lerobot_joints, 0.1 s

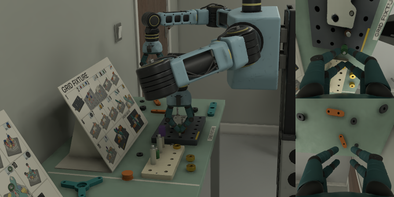R joints 90 65 -88 103 90 -92 32, 469 -310 150, 0 0 -100, 100 10 0, 27, tips 19 -21 131, 19 22 131, -19 21 131, -19 -21 131. L joints 77 48 -97 141 -108 87 -77, 276 116 65, 0 0 -100, -99 -15 0, 13, tips 19 13 131, 19 -16 131, -19 -6 127, -19 7 128. Torso joints 733. Base. Camera 17 1439 596, 25 -92 -30, -97 -25 -5
{"right_j1.pos": 90.1, "right_j2.pos": 65.3, "right_j3.pos": -88.2, "right_j4.pos": 103.2, "right_j5.pos": 90.4, "right_j6.pos": -91.9, "right_j7.pos": 32.3, "right_grip.pos": 24, "right_thumb_x.pos": 18.6, "right_thumb_y.pos": -21.5, "right_thumb_z.pos": 130.8, "right_index_x.pos": 18.6, "right_index_y.pos": 21.9, "right_index_z.pos": 130.8, "right_middle_x.pos": -18.6, "right_middle_y.pos": 21.0, "right_middle_z.pos": 130.8, "right_ring_x.pos": -18.6, "right_ring_y.pos": -20.9, "right_ring_z.pos": 130.8, "left_j1.pos": 77.4, "left_j2.pos": 47.8, "left_j3.pos": -96.7, "left_j4.pos": 141.0, "left_j5.pos": -107.8, "left_j6.pos": 86.7, "left_j7.pos": -77.0, "left_grip.pos": 11, "left_thumb_x.pos": 18.6, "left_thumb_y.pos": 13.2, "left_thumb_z.pos": 130.8, "left_index_x.pos": 18.6, "left_index_y.pos": -15.5, "left_index_z.pos": 131.0, "left_middle_x.pos": -18.6, "left_middle_y.pos": -5.5, "left_middle_z.pos": 127.5, "left_ring_x.pos": -18.6, "left_ring_y.pos": 7.5, "left_ring_z.pos": 127.8, "t1.pos": 732.7, "forward.pos": 0.0, "left.pos": 0.0, "turn_left.pos": 0.0}

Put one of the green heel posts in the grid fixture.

{"right_j1.pos": 90.1, "right_j2.pos": 65.3, "right_j3.pos": -88.2, "right_j4.pos": 103.2, "right_j5.pos": 90.4, "right_j6.pos": -91.9, "right_j7.pos": 32.3, "right_grip.pos": 25, "right_thumb_x.pos": 18.6, "right_thumb_y.pos": -21.9, "right_thumb_z.pos": 130.8, "right_index_x.pos": 18.6, "right_index_y.pos": 21.9, "right_index_z.pos": 130.9, "right_middle_x.pos": -18.6, "right_middle_y.pos": 20.8, "right_middle_z.pos": 131.0, "right_ring_x.pos": -18.6, "right_ring_y.pos": -20.3, "right_ring_z.pos": 130.8, "left_j1.pos": 77.1, "left_j2.pos": 48.0, "left_j3.pos": -97.1, "left_j4.pos": 141.1, "left_j5.pos": -108.4, "left_j6.pos": 86.5, "left_j7.pos": -77.0, "left_grip.pos": 0, "left_thumb_x.pos": 18.6, "left_thumb_y.pos": 4.6, "left_thumb_z.pos": 127.2, "left_index_x.pos": 18.6, "left_index_y.pos": -2.1, "left_index_z.pos": 125.0, "left_middle_x.pos": -18.6, "left_middle_y.pos": -1.7, "left_middle_z.pos": 125.7, "left_ring_x.pos": -18.6, "left_ring_y.pos": 3.9, "left_ring_z.pos": 126.4, "t1.pos": 732.7, "forward.pos": 0.1, "left.pos": 0.0, "turn_left.pos": 0.0}
